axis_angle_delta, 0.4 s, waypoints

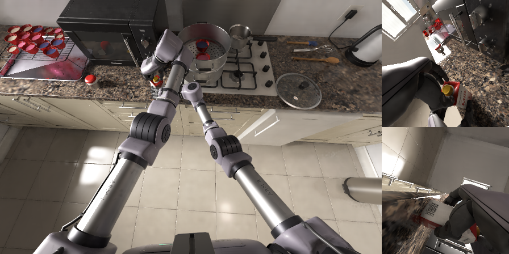R 678 146 44, 75 53 -39, -58 82 0, 50, tips 15 10 124, 23 75 125, 5 76 125, -13 76 122, -34 75 109. L 693 149 134, 0 0 -100, -20 -98 0, 38, tips 15 -20 124, 23 -73 125, 5 -74 125, -11 -40 66, -27 -38 59. Base. Camera 216 -3 653, 36 -2 -93, -6 -100 0

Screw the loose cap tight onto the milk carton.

right position: 0.0 0.0 0.0; rotation: 0.83 0.54 -0.11 0.1; gripper: 3.5; thumb: 0.2 2.5 -0.4; index: -0.1 -1.2 -0.2; middle: 0.0 -0.6 -0.1; ring: 0.0 -0.3 -0.1; little: -0.2 -0.2 0.0
left position: -0.1 -0.3 0.1; rotation: 0.18 0.06 -0.98 0.7; gripper: 3.8; thumb: 0.0 0.0 0.0; index: 0.0 0.0 0.0; middle: 0.0 0.0 0.0; ring: 0.0 0.0 0.0; little: 0.0 0.0 0.0
base: 0.0 0.0 0.0
